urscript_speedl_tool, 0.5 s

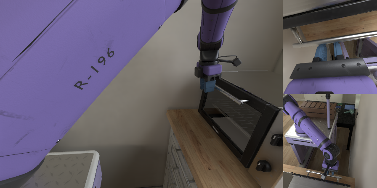R 277 216 520, 17 98 1, 8 0 -100, 21. Camera 1355, 0 43 90, 100 -1 0

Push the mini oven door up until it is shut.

speedl(in_tool([-0.081, -0.001, -0.037, 0.00, -0.01, 0.00]), a=5)
rq_move(0)
